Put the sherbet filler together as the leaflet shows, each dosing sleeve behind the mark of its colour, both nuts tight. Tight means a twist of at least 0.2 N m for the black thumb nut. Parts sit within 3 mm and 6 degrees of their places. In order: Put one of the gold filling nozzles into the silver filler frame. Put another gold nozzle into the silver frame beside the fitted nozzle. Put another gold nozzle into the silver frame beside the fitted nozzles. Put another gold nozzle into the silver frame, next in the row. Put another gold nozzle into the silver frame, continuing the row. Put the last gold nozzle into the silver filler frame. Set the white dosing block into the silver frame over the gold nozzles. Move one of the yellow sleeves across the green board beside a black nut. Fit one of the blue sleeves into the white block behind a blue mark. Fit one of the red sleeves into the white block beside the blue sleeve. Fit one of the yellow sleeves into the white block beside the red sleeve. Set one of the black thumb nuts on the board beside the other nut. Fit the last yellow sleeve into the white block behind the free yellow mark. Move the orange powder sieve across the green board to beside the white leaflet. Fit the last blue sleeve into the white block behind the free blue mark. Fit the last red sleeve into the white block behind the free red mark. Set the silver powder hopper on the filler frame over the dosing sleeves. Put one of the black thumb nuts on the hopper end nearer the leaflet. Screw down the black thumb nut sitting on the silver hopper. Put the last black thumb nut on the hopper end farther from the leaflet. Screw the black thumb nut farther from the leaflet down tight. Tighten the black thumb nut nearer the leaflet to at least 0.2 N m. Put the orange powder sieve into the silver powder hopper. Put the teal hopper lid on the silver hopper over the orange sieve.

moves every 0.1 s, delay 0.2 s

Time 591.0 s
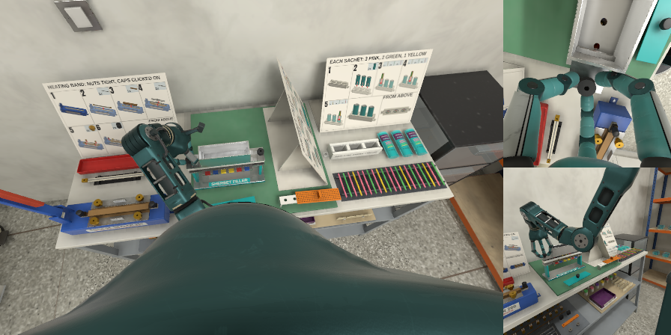C561 R450666349516599505486507401024t500480653i518510652m482510653e476637281 E493562

R501500502500537499500t500509495i489494493m513493492
R501499501500522499500t500503498i495497497m506496496
R501498501500501500500t500495500i503502500m498501499
R501498500500479500500t500492501i506504501m494503501
R501498499500464500500t500492501i507504501m493504501
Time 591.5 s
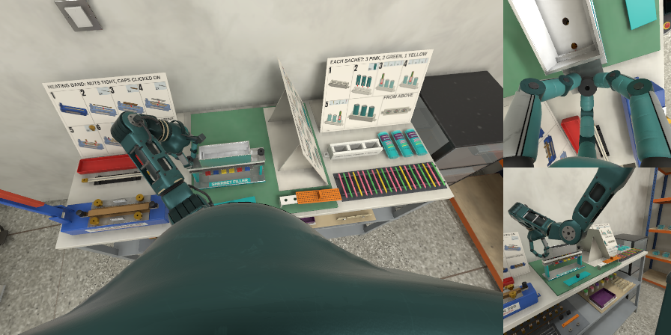C561 R450666348516599496437507423020t500482651i516509651m484509652e470630288 E493562

R501499498500457501500t500495501
R500499498501463501500t500504500i497498500m503498500
R500500499501479500500t500505500i496498500m504497500
R500501500500500500500t500505500
R500501501499521500500t500505500i496498500m504497500
